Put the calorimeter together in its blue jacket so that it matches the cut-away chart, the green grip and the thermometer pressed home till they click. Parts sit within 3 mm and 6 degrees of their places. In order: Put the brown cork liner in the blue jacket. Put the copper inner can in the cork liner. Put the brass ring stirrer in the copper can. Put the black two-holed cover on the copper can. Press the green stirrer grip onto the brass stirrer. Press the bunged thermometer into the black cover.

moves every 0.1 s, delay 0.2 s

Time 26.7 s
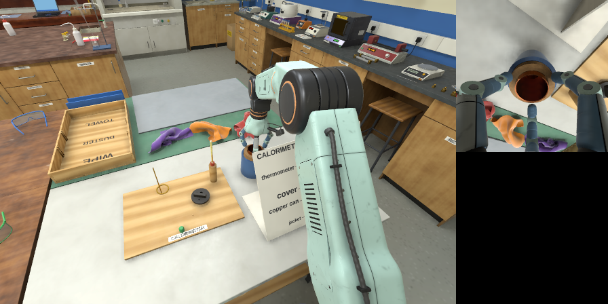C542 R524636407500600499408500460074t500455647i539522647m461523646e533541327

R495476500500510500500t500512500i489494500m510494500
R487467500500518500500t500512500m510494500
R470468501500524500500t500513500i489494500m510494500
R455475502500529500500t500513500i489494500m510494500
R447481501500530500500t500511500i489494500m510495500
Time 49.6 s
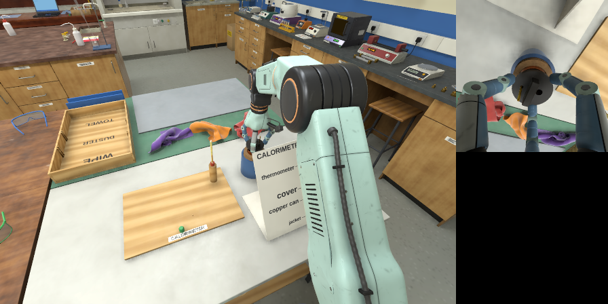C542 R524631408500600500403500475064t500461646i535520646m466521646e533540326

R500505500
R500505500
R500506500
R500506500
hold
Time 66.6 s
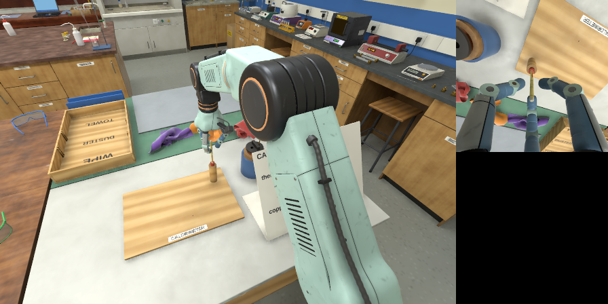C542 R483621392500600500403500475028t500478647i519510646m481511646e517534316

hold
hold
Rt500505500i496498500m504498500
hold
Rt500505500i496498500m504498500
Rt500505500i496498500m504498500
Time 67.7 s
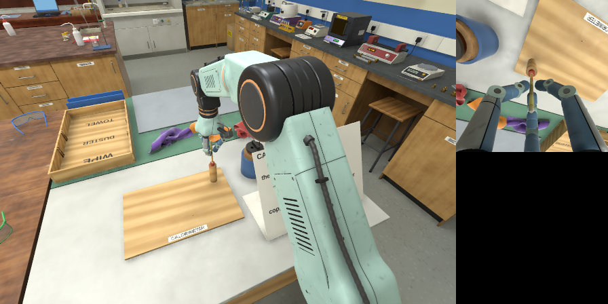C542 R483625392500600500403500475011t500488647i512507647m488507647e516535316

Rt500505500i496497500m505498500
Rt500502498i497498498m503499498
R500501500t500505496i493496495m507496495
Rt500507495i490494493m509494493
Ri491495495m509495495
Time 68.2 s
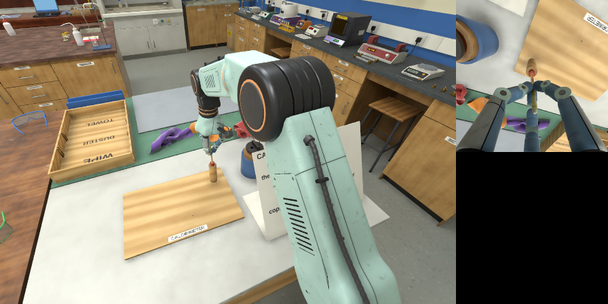C542 R483624392500600500403500475003t500492648i509505648m491505648e516535316

hold
R500496500
R500490501t500506497
R501479500
R501466499
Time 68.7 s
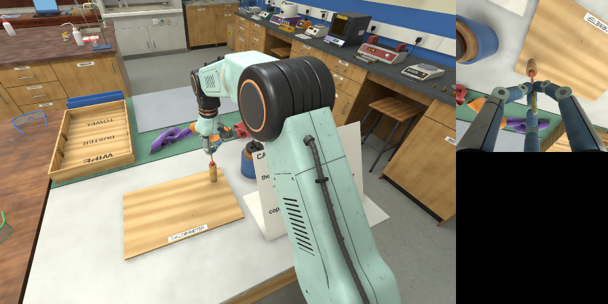C542 R483624392500600500403500475002t500493646i508505646m492505646e516534316

R501454499500503500500
R501446499500506500500
R512448504500513500500
R529459511500523501500
R545471517501529502500
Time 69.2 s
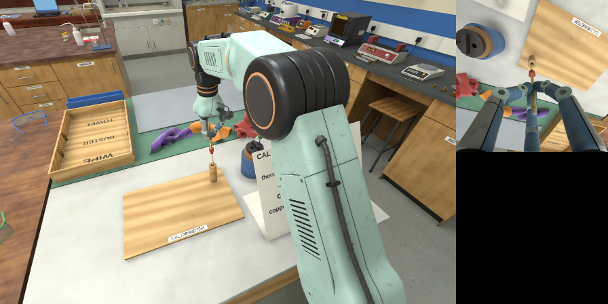C542 R483604392500600501402500479002t500493646i508505646m492505646e518530312

R554481519501530501500
R556485519500529501500
R553487519500527501500
R544492517501524501500
R533499513501522501500
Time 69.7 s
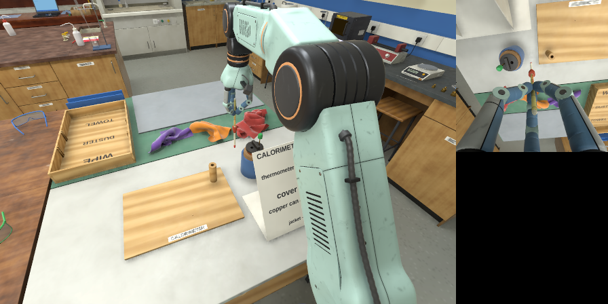C542 R507588400498600502404497529002t500493646i508505646m492505646e528529314

R520506508500516501500
R508510503500509500500
R501509500
hold
hold
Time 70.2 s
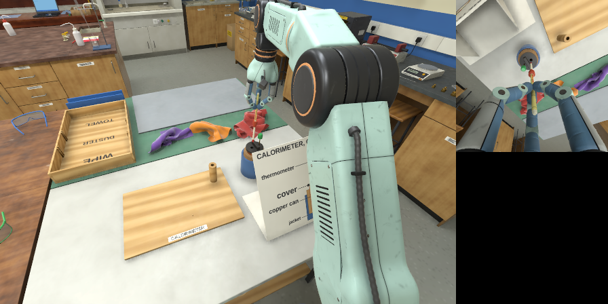C542 R522588406496600504420495560002t500493646i508505646m492505646e534531317

hold
hold
hold
R500501500
R500503501499500500500i491496495m508495495
R499505502
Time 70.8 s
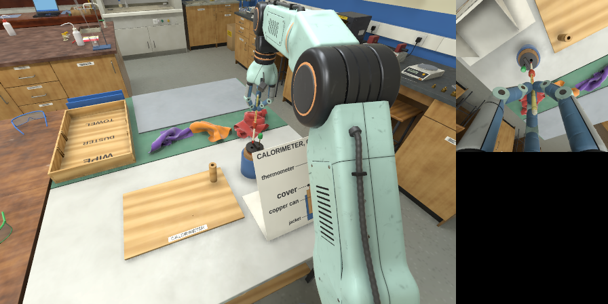C542 R522589406497600504420495560002t500493646i508505646m492505646e534531317

R499506502499500500500
R499506501
R500506500
R500505499
R500505500
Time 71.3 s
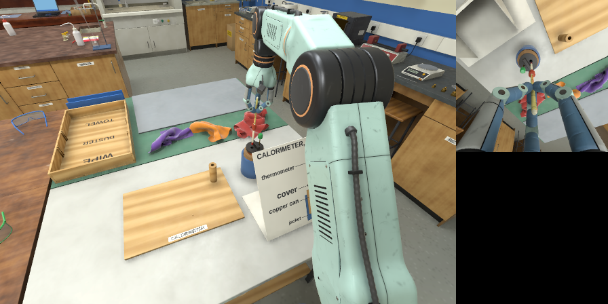C542 R522592406497600503420496560002t500493646i508505646m492504646e534532318

R500505500
R500506500
R500506500
R500504500
hold
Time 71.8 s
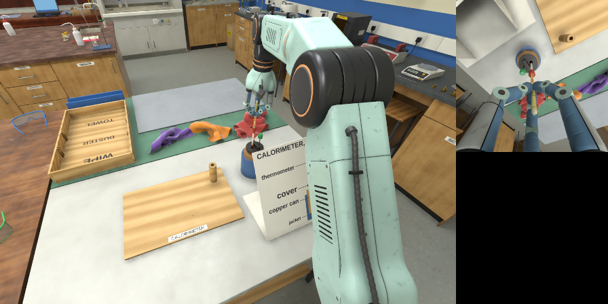C542 R522595406497600503420496560002t500493646i508505646m492504646e534532318

R500500500
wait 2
R500505500
R500511500
R499518500
R499524501
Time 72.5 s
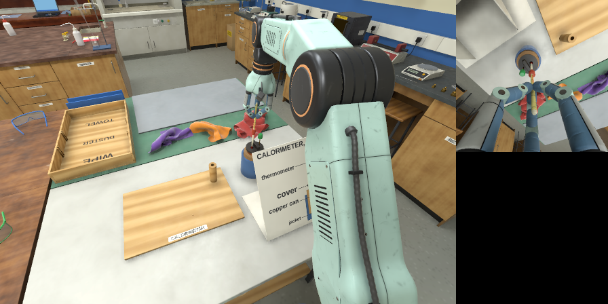C542 R522598406497600503420496560002t500493646i508505646m492504646e534532318

R500525501
R500523501501500500500
R500517500
R500510499
R500504499
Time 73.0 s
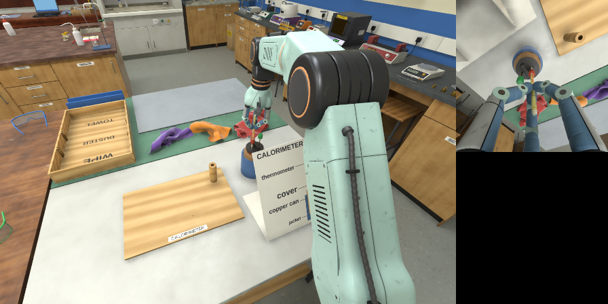C542 R522610407497600503420496560002t500493646i508505646m491504646e534533319

hold
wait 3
R500500500
R500501499
R500503499
R500504499
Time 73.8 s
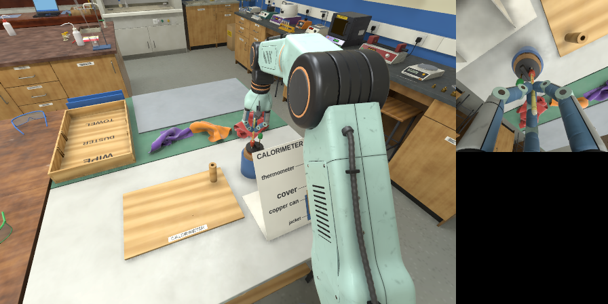C542 R522612406497600503420495560002t500493646i508505646m491504646e534533319

R500505499
R500506500
R500507500
R500499500t500505498i490497495m509497496
hold
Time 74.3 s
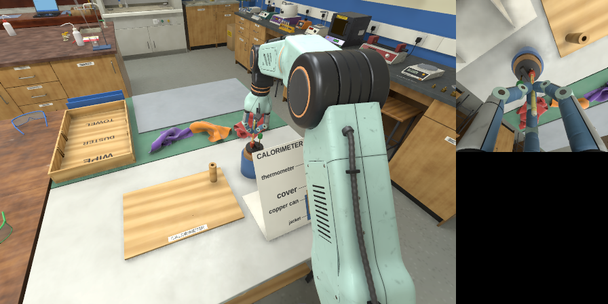C542 R522613406497600504420495560001t500493646i508505646m492504646e534533320

hold
hold
Ri491495495m510495495
hold
R500500500
R500498500
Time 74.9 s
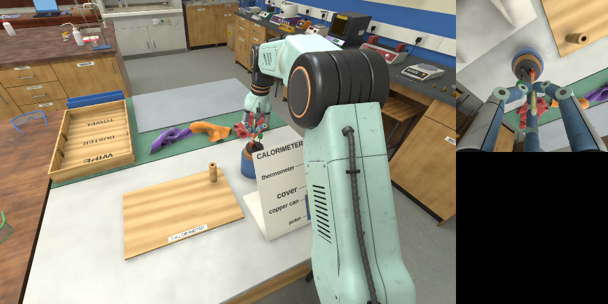C542 R522613406497600503420495560002t500493646i508505646m491505646e534533319

R500497500
hold
hold
hold
hold
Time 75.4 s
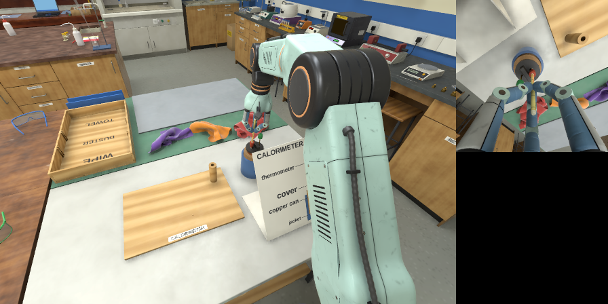C542 R522612406497600503420495560002t500493646i508505646m492505646e534533319

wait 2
R501501500
R502502501
R502504501
R501505500
R500506499
R500500500
hold
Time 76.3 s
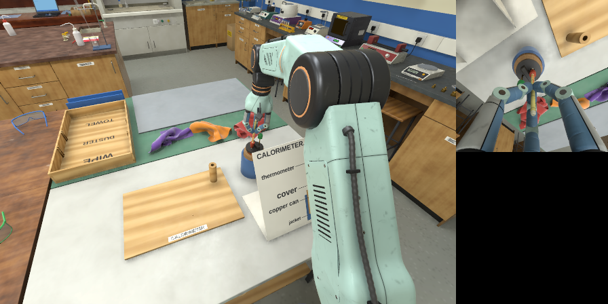C542 R523613406497600504420495560001t500493646i508505646m492504646e534533320

hold
hold
hold
hold
R500497500
R500494500
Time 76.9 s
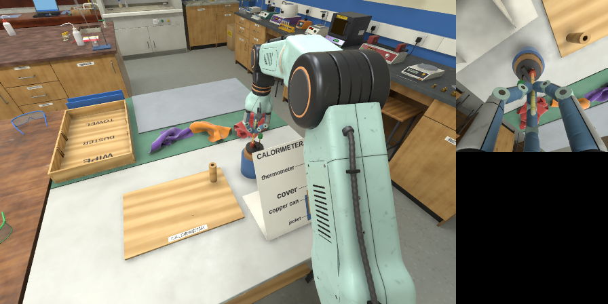C542 R523613406497600503420495560002t500493646i508505646m492504646e534533320

hold
hold
R500500500
hold
hold
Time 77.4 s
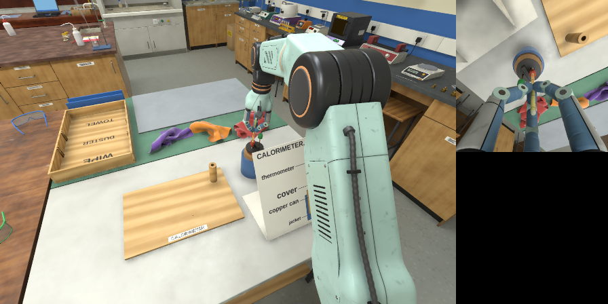C542 R523611406497600503420495560002t500493646i508505646m492504646e534533319

hold
R500501499
R501503499
R501504500
R500505500
R500505499
R500505499
R500505500
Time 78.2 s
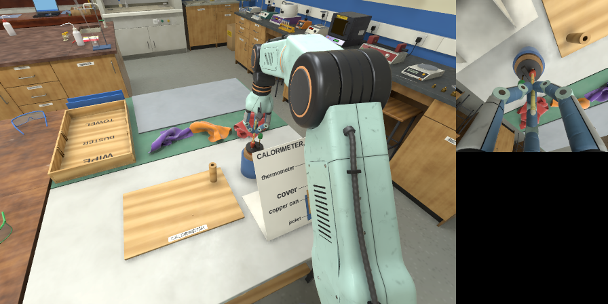C542 R523613406497600503420495560002t500493646i508505646m492504646e534533319

R500506500
R500506500
R500504500
hold
R500500500
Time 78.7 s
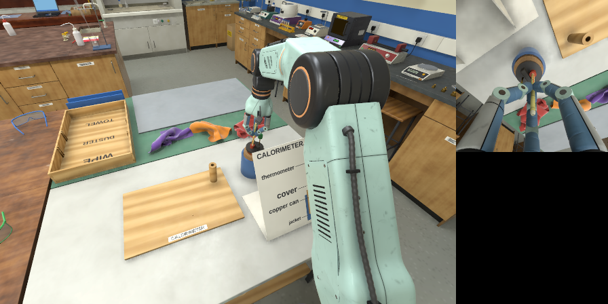C542 R523616406497600504420495560002t500493646i508505646m492505646e534533320

hold
R500500500
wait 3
Rt500503499i495498498m505498497
R500499500t500501500i499500500m501500500
Rt500498500i502501500m498501500
Rt500496500i503502500m497502500
Rt500488499i509505499m491505499
Rt500486500i512507500m489506500
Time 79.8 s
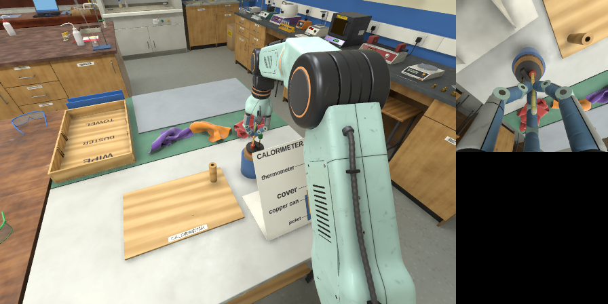C542 R523615406497600503420495560004t500492647i510506647m490505647e534533320

Ri508504500m492505500
hold
R500499500t500499500m499501500
R500493500
R500484500
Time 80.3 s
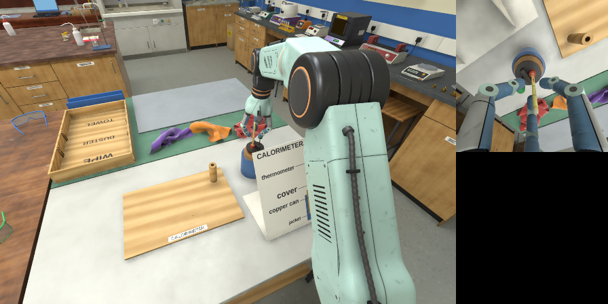C542 R523615406497600503420495560030t500477647i520511646m480511646e534533320

R500469501
R501457500t500494500i505503500m495503500
R506455488t500485500i513508500m487507500
R511461475
R513474468i508505500
